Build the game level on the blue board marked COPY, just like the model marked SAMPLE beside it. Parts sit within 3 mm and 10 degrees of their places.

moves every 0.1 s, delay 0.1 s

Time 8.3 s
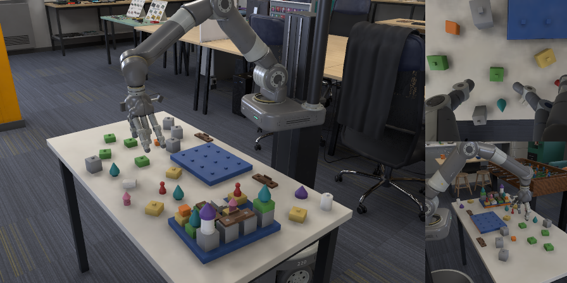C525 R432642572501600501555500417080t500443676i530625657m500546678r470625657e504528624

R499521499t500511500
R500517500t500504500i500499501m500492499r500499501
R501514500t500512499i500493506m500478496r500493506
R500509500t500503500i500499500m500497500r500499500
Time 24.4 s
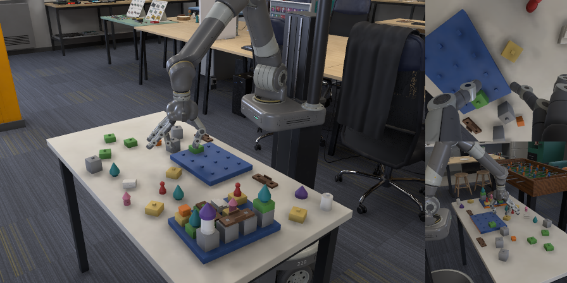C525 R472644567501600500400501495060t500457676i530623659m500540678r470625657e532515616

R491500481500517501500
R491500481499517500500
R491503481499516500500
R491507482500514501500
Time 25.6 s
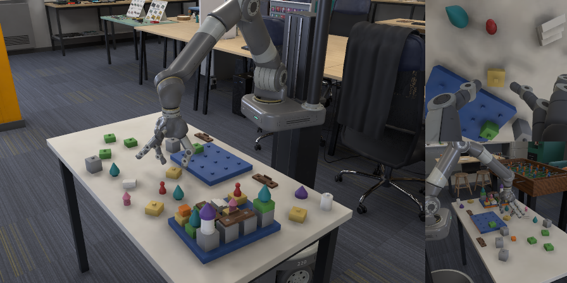C525 R465653550500600500407500537060t500457676i530623659m500540678r470625657e526525601

hold
R500503500
R500506500
R499509500500501500500
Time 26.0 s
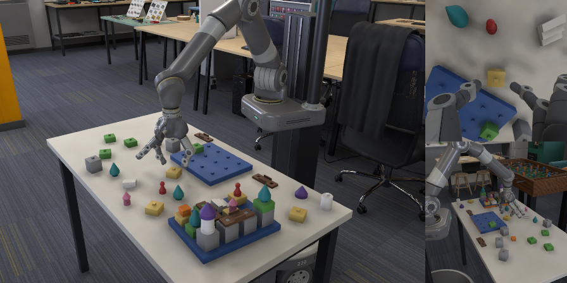C525 R465653550500600500407500537060t500457676i530623659m500540678r470625657e526525601

R499512500
R499513500
R500513499
R500510499
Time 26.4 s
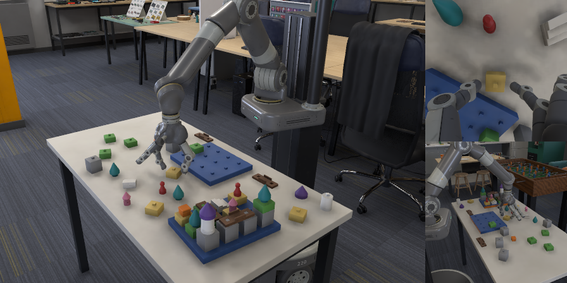C525 R464659550500600500407500537060t500457676i530623659m500540678r470625657e524528599

R500508500
R499505501
R500502501
hold
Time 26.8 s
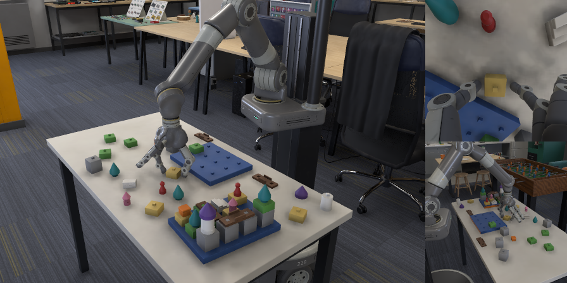C525 R464662550500600500407500537060t500457676i530623659m500540678r470625657e523529598

hold
R500500500
hold
Rt500504500i500502498m500496500
Rt500511500m500495500
Rt500505500m500495500
Rt500506500m500495500
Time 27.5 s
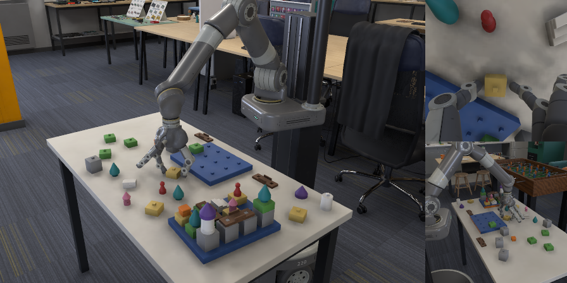C525 R465662550500600500407500537054t500460676i530622659m500538678r470625657e523529598

Rt500504500m500495500
Rt500503499m500497499
Rt500506498i500501499m500493498r500496503
Rt500502500i500503497m500497500r500499500
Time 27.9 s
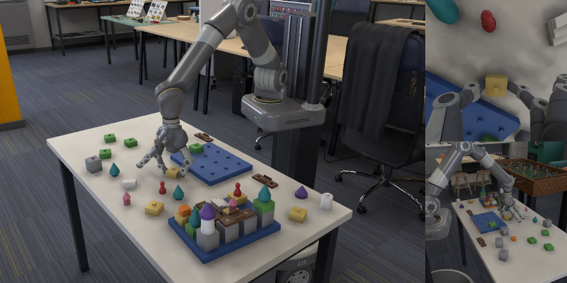C525 R465662550500600500407500537043t500466676i530622660m500532678r470625657e523529598

Rt500505499i500501499m500493499r500497502
Rt500508498i500497502m500487497r500495505
Rt500509498i500493505r500493505
Ri500493506m500489497r500492506
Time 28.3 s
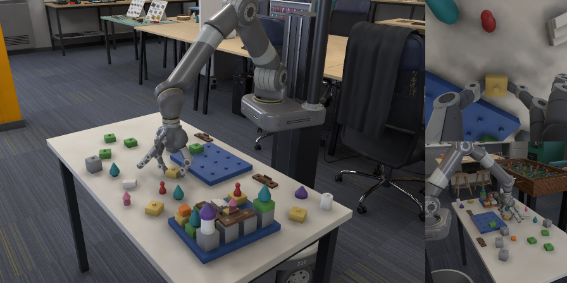C525 R465662550500600500407500537040t500467676i530619662m500530678r470621660e523529598

Rt500506499i500496503m500491498r500492506
Rt500505499i500499501m500493498r500492505
Rt500504499m500494499r500492505
R500499500t500503499i500502499m500496499r500493504
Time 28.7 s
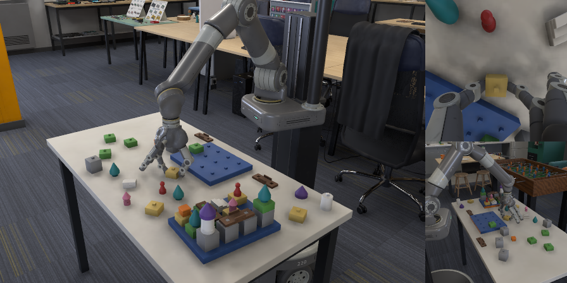C525 R465662550500600500407500537039t500468676i530611669m500530678r470611667e523529598

R500495500499500500500i500504497r500498501
R500490499t500502500i500505496m500496499r500502499
R500484499t500503500i500505496r500504498
R500481500i500501499m500494499
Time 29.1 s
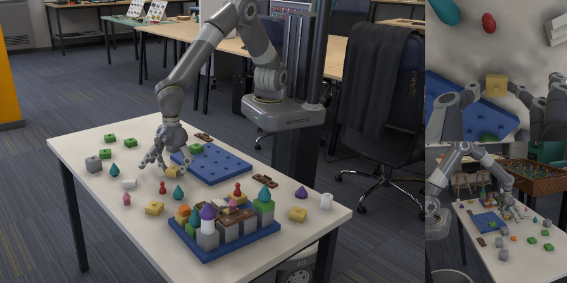C525 R465660550500600499407501537040t500467676i530613667m500531678r470606670e523528599

R500476501t500504499i500498502m500495499r500501500
R502473503500501500500t500503499
R507472510500504500500i500499500m500497499r500501499
R512474518500507500500t500502499i500504497r500503498
